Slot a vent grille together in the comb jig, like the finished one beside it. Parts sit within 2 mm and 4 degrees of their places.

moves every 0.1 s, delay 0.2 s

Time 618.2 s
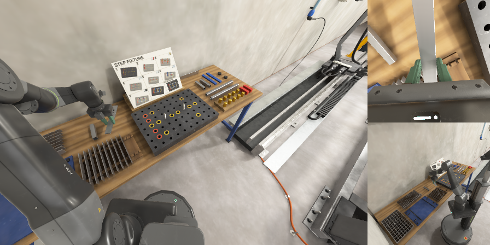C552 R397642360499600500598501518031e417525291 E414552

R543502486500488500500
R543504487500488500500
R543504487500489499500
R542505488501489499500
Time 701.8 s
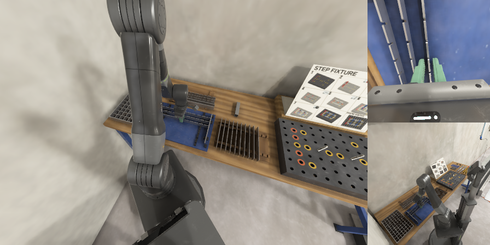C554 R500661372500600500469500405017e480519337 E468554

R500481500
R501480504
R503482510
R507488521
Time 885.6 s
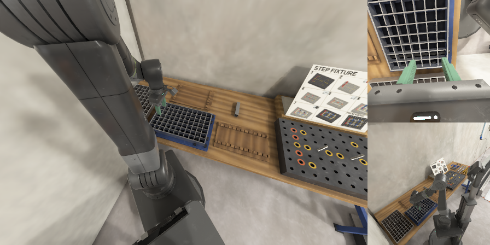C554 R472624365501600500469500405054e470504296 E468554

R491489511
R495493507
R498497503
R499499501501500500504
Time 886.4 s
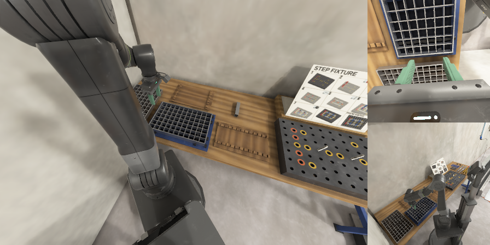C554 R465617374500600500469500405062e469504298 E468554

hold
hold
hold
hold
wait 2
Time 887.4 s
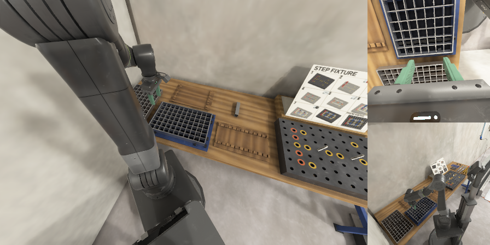C554 R466617374500600500469500405060e469504298 E468554

hold
hold
hold
hold
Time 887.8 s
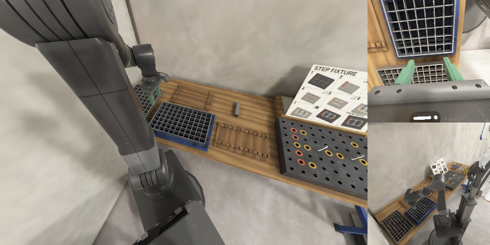C554 R466617374500600500469500405060e469504298 E468554

done
